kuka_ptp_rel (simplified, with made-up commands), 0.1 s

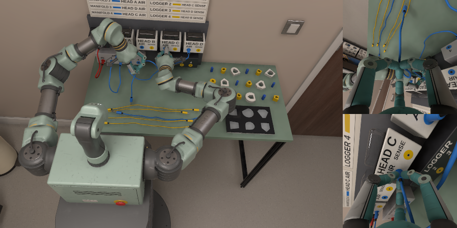R joints 88 42 -100 110 24 -77 -57, 694 -191 1047, 98 3 -20, -20 8 -98, 7, tips 0 -10 145, 9 5 145, -12 7 145. L joints 91 9 -62 81 -124 115 95, 518 -75 1103, 0 -42 -91, 51 78 -36, 0, tips 0 8 133, 6 -5 132, -8 -5 132. Torso joints 345. Base. Camera -302 -198 2035, 53 -3 -85, 2 -100 5

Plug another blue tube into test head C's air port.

R: PTP_REL {A1 -0.02, A2 0.01, A3 0.04, A4 0.15, A5 0.04, A6 -0.19, A7 0.05}
R: GRIP(16.5)
L: PTP_REL {A1 0.01, A2 0.01, A3 0.02, A4 0.11, A5 -0.01, A6 0.02, A7 0.09}
L: GRIP(6.3)
